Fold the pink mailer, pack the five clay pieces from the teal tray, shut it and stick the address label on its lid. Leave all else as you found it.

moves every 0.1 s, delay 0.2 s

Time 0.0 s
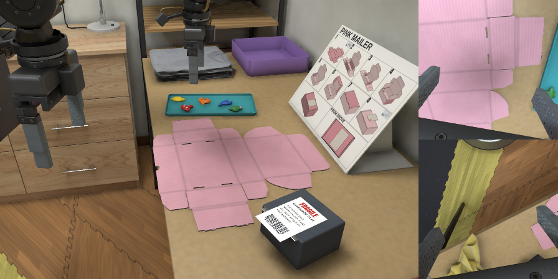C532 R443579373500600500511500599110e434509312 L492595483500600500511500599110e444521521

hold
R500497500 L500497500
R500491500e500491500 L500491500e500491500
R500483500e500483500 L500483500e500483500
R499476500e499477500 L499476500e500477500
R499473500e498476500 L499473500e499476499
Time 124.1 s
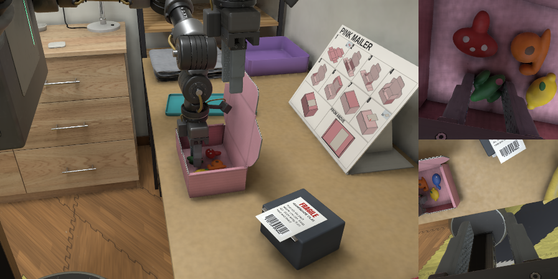C532 R508566396500600500521500402038e482483340 L490647459499600500521500402034e473548509

L500500501
hold
R500500500500500500512 L500500500500500500509
hold
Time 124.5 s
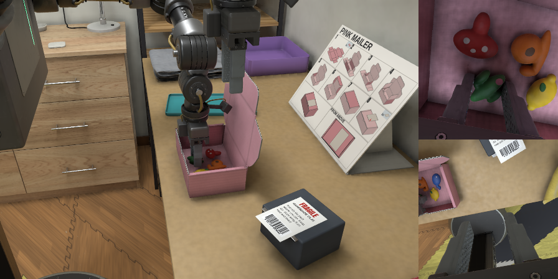C532 R508566396500600500521500402038e482483340 L491647459500600500521500402034e473548509

hold
hold
L499499500
L499494500
L500487500e501488500
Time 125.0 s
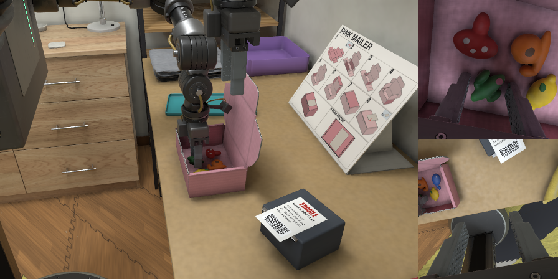C532 R508566396500600500521500402050e482483340 L491647459500600500521500402043e473548509

L500470500e500475503
L499455500500501499500e498464504
L498449502499508497500e495462511
L495456504497516496500e491467519
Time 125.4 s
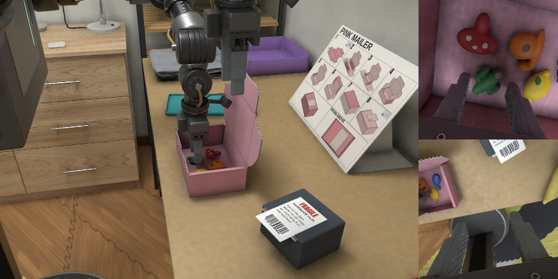C532 R508566396500600500521500402050e482483340 L490641459500600500521500402043e473543509

L493471508495527492500
R499502504 L489487511494536490500
R498513522501501495500 L487495512493540488500
R497525541502501490500 L487496511492540488500
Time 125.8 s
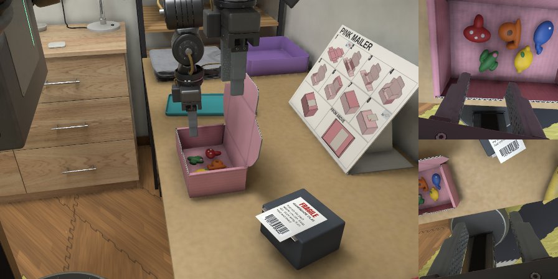C532 R508566395500600500521500402050e482483340 L489623460507600496499496400043e470529517

R499528553502500488500 L487497511492541488500
R503524556503500489500e511507549 L487498511492541488500
R510517555502500491500 L488503507492542488500
R518509552502500493500 L490510501493541489500e479519530
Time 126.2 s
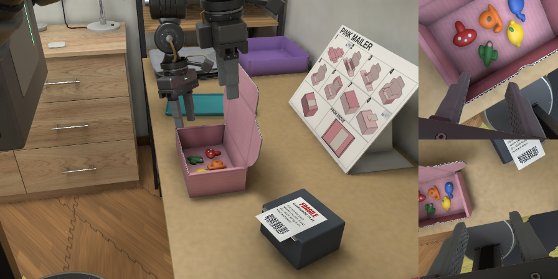C532 R508574409511599502520499402050e487486350 L484621465516596478443491418043e462531535

R523505551502500494500 L493521496494538490500
R525503550502500495500 L496529493495532492500
R526503550501500495500 L498534495497520496500
R524502547501500495500 L499533498
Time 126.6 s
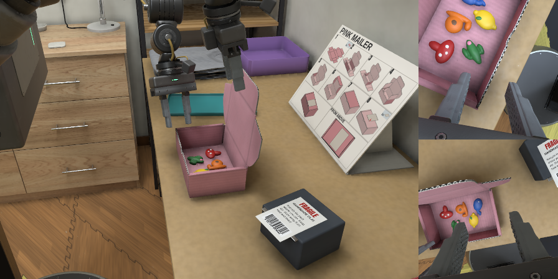C532 R514579431521598504520500402050e489490371 L480625466513591460407497463043e453539548

R515501531 L499522500
hold
hold
hold
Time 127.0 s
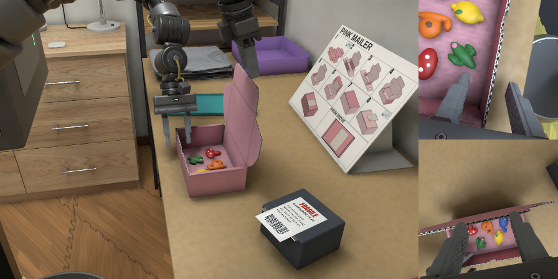C532 R523580450526596505520499402050e487495389 L479638465509589456402500480043e453549548

hold
hold
hold
R499499501 L500500501
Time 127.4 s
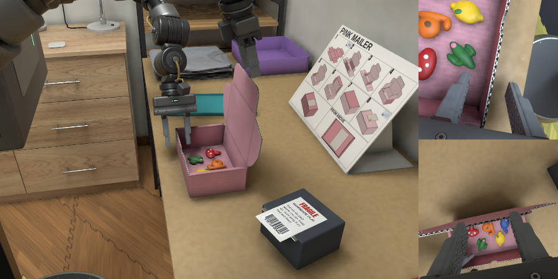C532 R523580449527596505520500402050e487494389 L479638465509589456402500480043e453549548

hold
hold
hold
L500500500500500500460
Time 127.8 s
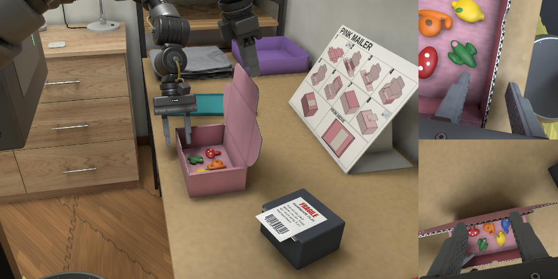C532 R523580450527596505520500402050e487494389 L479638465509589456402500480043e453549548

L500500500500500500460
L500500500500500500460
L500500500500500500463
hold
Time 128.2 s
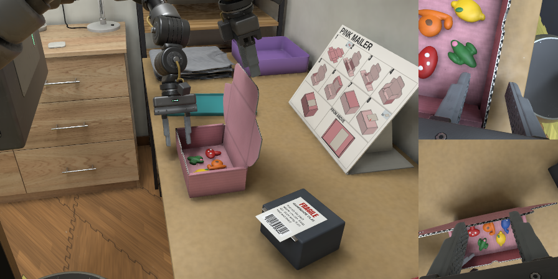C532 R523580450527596505520500402050e487494389 L479638465509589456402500480037e453550548

hold
R500501500
R501511500
R500520499
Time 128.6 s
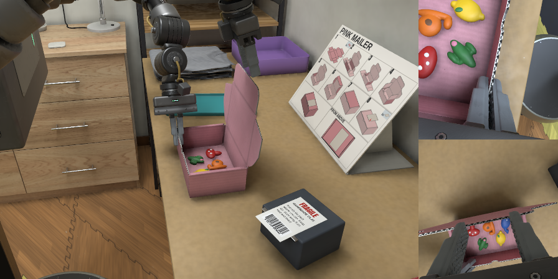C532 R523580450527596505520500402050e487494389 L479638465509589456402500480003e453550548

R494518498
R487508497
R482507496500500499500e499496496
R483509496500500498500
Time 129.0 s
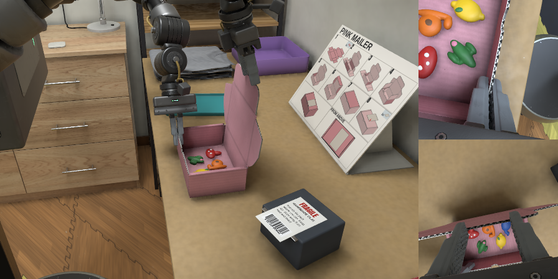C532 R523584449527596505520500402050e489497389 L479638465509589456402500480003e453549548

R484512496500500498500
R484514496
R484516496499499503500
R483518496498499507500
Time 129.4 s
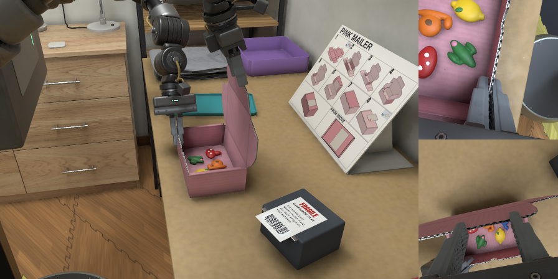C532 R515585448531595506519500402050e488495388 L479638465509589456402500480003e453550548

R481519495498499510500
R478519495497500511500
R476521495497500512500
R477524495497500512500
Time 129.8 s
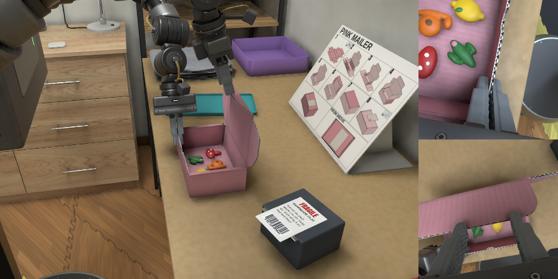C532 R508590447525597505520500402050e490497387 L479638465509589456402500480003e453550548

R480526495498499512500
R485528496498499511500
R495529498498500508500
R504528500498500506500e506520507
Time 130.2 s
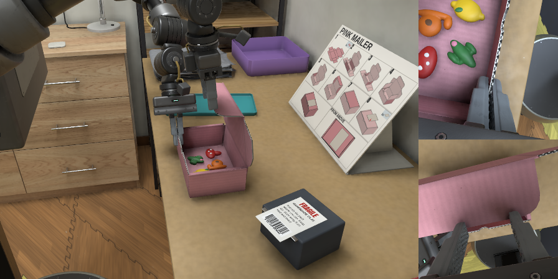C532 R499598445509600502520500402050e493503387 L479638465509589456402500480003e453550548

R505519501e503512505
hold
R500502500
hold
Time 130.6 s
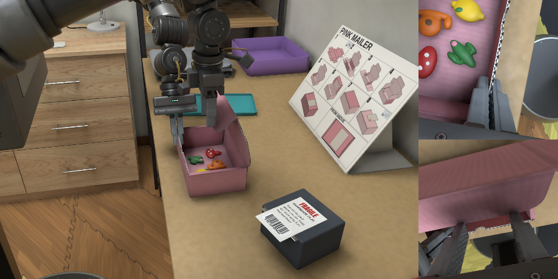C532 R499608445500600500520500402050e496511389 L479638465509589456402500480003e453550549

hold
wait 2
L500499499
hold
hold
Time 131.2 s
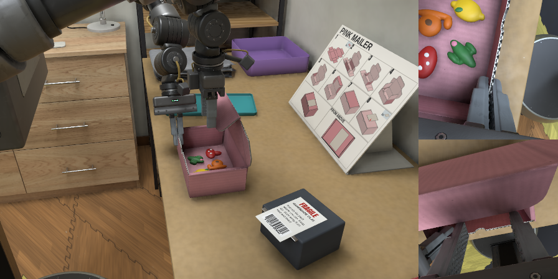C532 R499608445500600500520500402050e496511389 L479638465509589456402500480003e453550549

hold
hold
hold
hold
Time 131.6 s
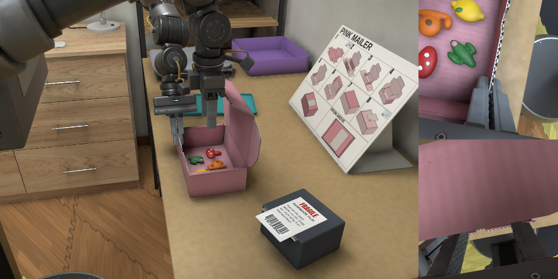C532 R499609444500600500520500402050e496511389 L479638465509589456402500480003e453549548

R500497500500500500485 L500500499500500500532
R498485500
R498472499 L500500500
R503464500
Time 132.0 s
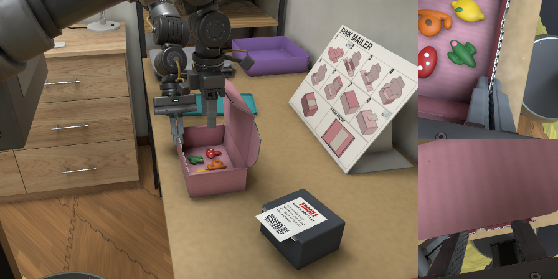C532 R499608445500600500520500402050e495511389 L479638465509589456402500480004e453549548

R509461501
R513457502500499500500
R515457500501495500500 L500497500
R519471490503481499500 L500481500
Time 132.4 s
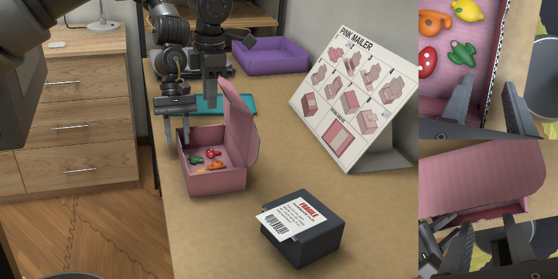C532 R500595445500600500520500402035e493502387 L479638465509589456402500480035e453549548

R522489480505467498500e500486471 L501464501
R524501473507460498500 L502456510502500501500
R524504472507458499500 L503456522504500502500e489457509
R523506473507458498500 L504459533505500503500
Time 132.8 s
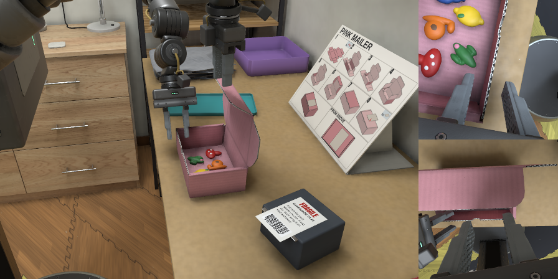C532 R508583441501600504544503410035e490494381 L479631466509589456402500480035e452544549

R523506474507458498500 L504461540506501503500
R522506474507458498500 L504463542506501504500
R522506473507458498500e506508473 L505463541506500504500
R522509473507458498500e508513476 L513465537507500504500
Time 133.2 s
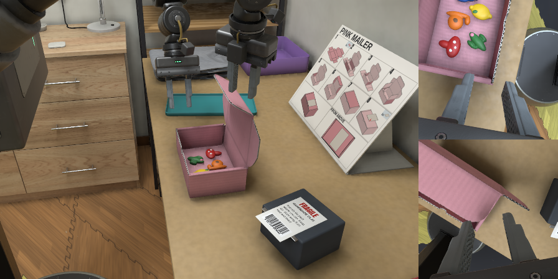C532 R517585430498599514587509451035e492494366 L481613477506592462402498480035e446528554

R519516476506461498500e510519482 L523468531507501504500
R511529488504474499500e513526492 L536477519506501503500
R503539500502488499500e515532498 L545487508504500502500
R499529504501496499500e511525500 L550492503504500502500
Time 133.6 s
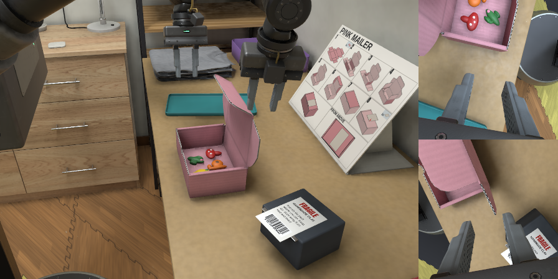C532 R526589419491598520599508509035e495499357 L486599493502595470402495480035e441516555

R499512502 L549495501504500502500
R499500500500500500500 L537507497503500501500
L522520494502500500500
L510519496
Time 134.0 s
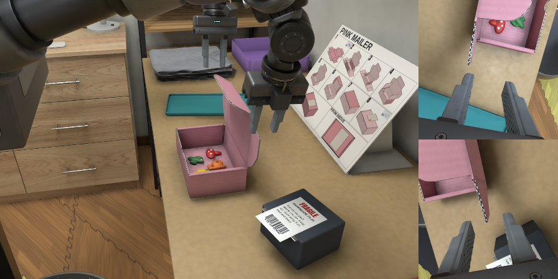C532 R527600419489597521598507520035e500509356 L505594495498597475402493480035e452512541

L504509499
hold
hold
hold
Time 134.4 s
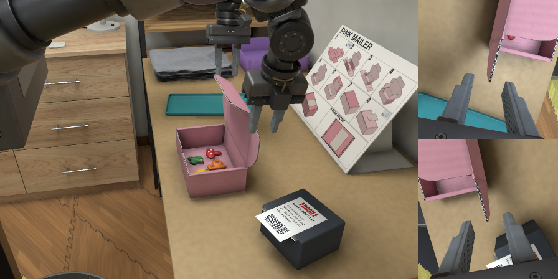C532 R527600419489597520598507520035e500509356 L511600493498597476402493480035e458515535

hold
hold
R500500500
R500500499
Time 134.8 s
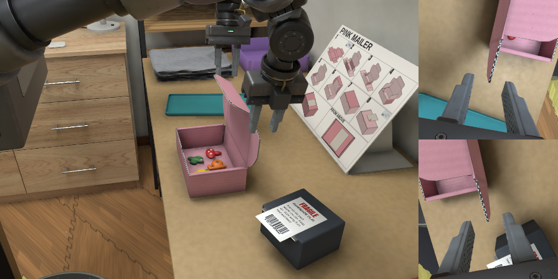C532 R526600419489597521598507520035e500509356 L511600493498597477402493480035e458515536

hold
hold
hold
R498509502500500499500 L499509498
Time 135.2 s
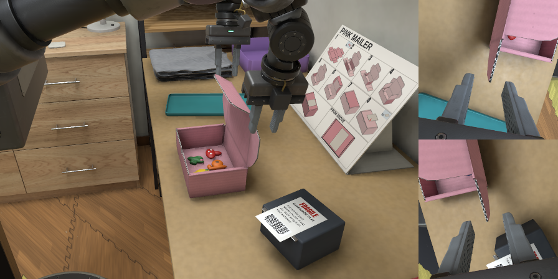C532 R526600419489597520598507520035e500509356 L511600493498597477402493480035e458515536

R496518504 L498519495500500499500
R496524505501500498500 L498524494501500498500
R497522505 L499521494
R497514502 L499514496500500499500
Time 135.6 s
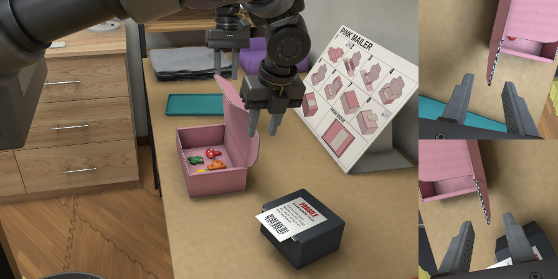C532 R526604420490597520598506520035e500511356 L511604492498597477402494480035e458518536

hold
hold
hold
R500500500
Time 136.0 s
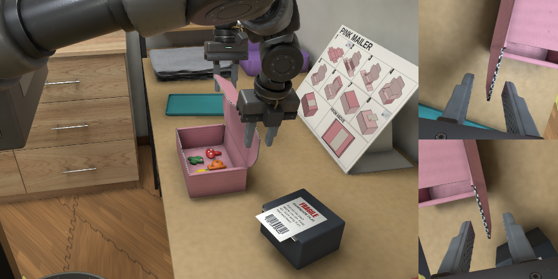C532 R525610421491597521598505520035e502515356 L511610491500597477402495480035e459522536

R500500500500500500465 L500500500500500500465
R500500500
hold
hold
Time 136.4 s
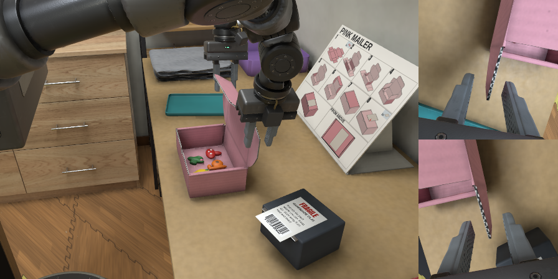C532 R525610421491597521598505520035e502515356 L510610491500597477402495480035e459521536

hold
hold
R500500501500507499500 L500499499500493499500
R499500501499518499500 L499499499501482499500
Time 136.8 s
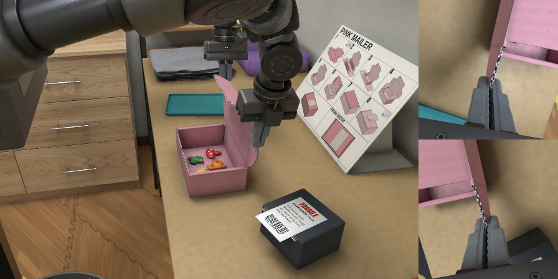C532 R525610421491597521598505520002e502515356 L510610491500597477402495480002e459521536

R497500503499528499500 L499499497501472499500
R497500504499533498500 L499500495501467499500
R498500506499535498500 L501500494501465499500
R499500508500537498500e500499508 L502500492501463498500
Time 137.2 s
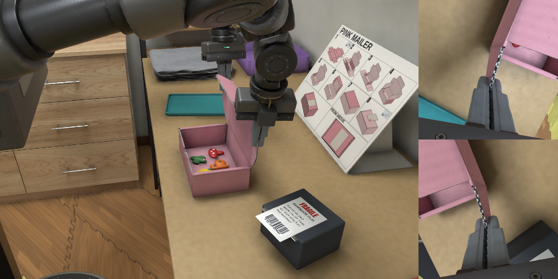C532 R524610421497598522600504498002e502515354 L510610490506598479409497459002e458523539

R500501511501538497500e500500513 L504501491501462497500e504501495
R500502513502539495500 L505502490500461495500e507501490
R500503514503538494500 L506503489500462493500
R501504515504538493500 L507503488499462492500
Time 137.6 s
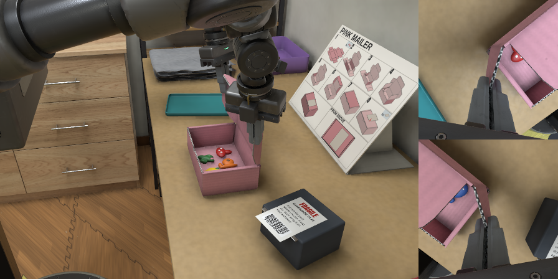C532 R524610424511597519586500448002e502516356 L511610488518597487442500419002e458524539

R503504515505537493500 L509504488498463491500
R504504515505535493500 L510504488498465491500
R504505514506530493500 L509504490498470491500
R504506511506523491500 L508505492498477489500e510503481
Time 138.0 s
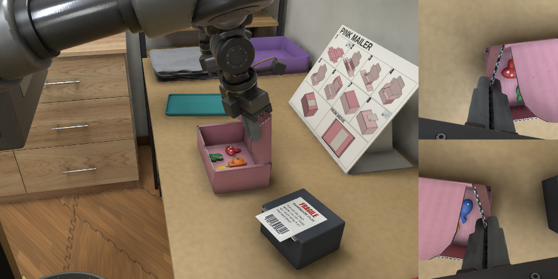C532 R525611430529595513546498411002e503518366 L514611483532595500493503400002e462526533

R502507508506516489500 L506506494499485488500e507497484
R501507505505510489500 L503507496500490487500e506496485
R499508503504505488500 L500508498501494487500
R497510500503501486500 L497509499503499486500
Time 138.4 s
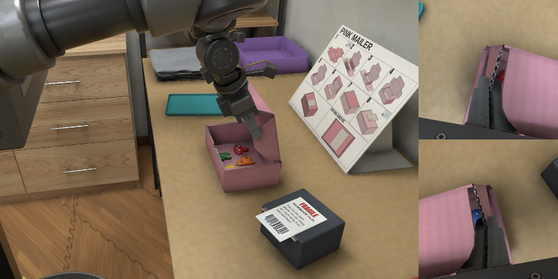C532 R526613434544589507513502401002e502521377 L517613480544589511527498404002e467527524

R494511498502498485500 L494511500504502485500
R493511496501496485500 L493511501505504486500
R493512496500495485500e493509529 L492511501506505486500e508512482
R494512495499494484500e488507539 L492512501507506486500e510509473
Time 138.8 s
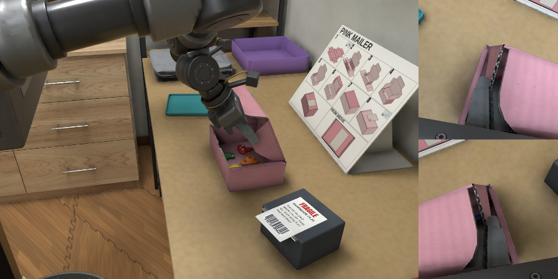C532 R525616435561578510510505401002e502525383 L516617480560578515530495405002e469529520

R495510496499495488500e487506535 L494509501506505489500e509504474
R497505498499498494500 L497505500
L499501500
hold
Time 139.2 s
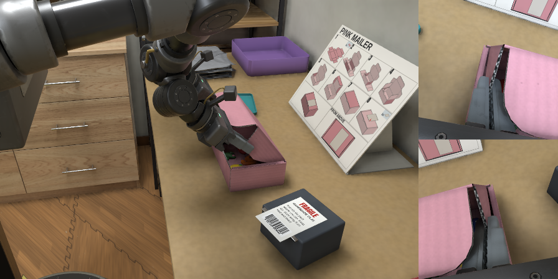C532 R523621433576564515518502402002e498528396 L513621480576563516522498402002e472533511

hold
L499500500500500501540
L499500500500500501540
L500500500500500501540
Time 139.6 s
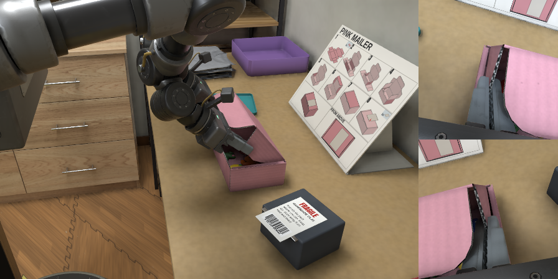C532 R523621433576563515519501402002e497529398 L513621480576563516522499402002e473533510

L500500500500500500540
L500500500500500500540
L500500499500500500532
L500500500
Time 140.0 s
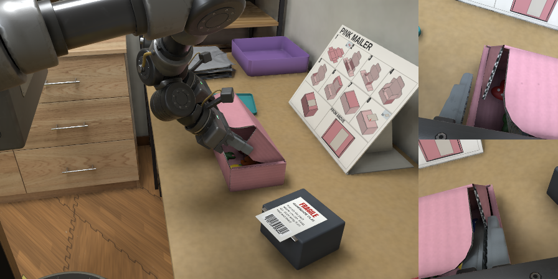C532 R522621433576563515519501402002e497529398 L513621480576563516522499402042e473533510

hold
hold
hold
L499499499
L488490496e502480481
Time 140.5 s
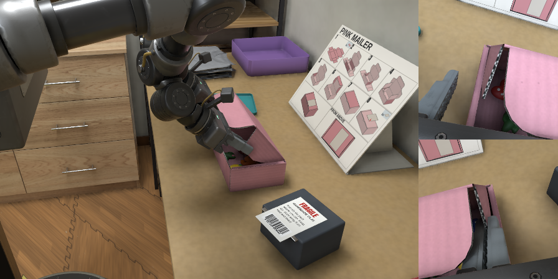C532 R522621433576563515519501402002e497529398 L513621480576563516522499402070e473533510

L474478493499500500500e503458452
L466470492498497501500e498443432
L464467493496492503500e488439428
L468469496491482507500e481441457
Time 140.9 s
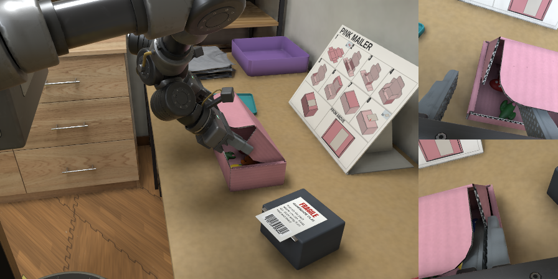C532 R523621433576563515519501402002e497529398 L506616478576563515521498402070e473525502

L474473499486472511500e479448497
L483477499482466513500e480457524
L490480497480465514500e483471537
L506487491480465514500
